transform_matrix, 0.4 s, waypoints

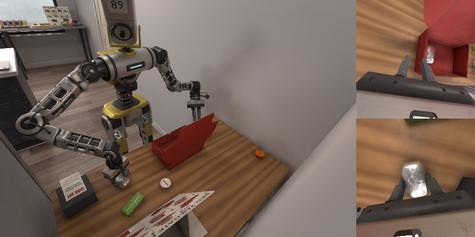R 345 -319 815, 6 1 -100, 23 -97 0, 53. L 402 221 934, 49 -34 -81, -23 -94 25, 30. Base. Camera 806 -519 1567, -47 63 -61, 76 65 8
right matrix: 0.971 0.231 0.062 0.345 0.230 -0.973 0.013 -0.319 0.064 0.001 -0.998 0.815; gripper: 0.053
left matrix: 0.843 -0.232 0.486 0.402 -0.065 -0.940 -0.336 0.221 0.534 0.252 -0.807 0.934; gripper: 0.030
base: 0.000 0.000 0.000

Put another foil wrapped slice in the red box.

right matrix: 0.971 0.231 0.062 0.338 0.230 -0.973 0.014 -0.318 0.064 0.001 -0.998 0.845; gripper: 0.044
left matrix: 0.845 -0.230 0.482 0.402 -0.069 -0.942 -0.329 0.221 0.530 0.245 -0.812 0.934
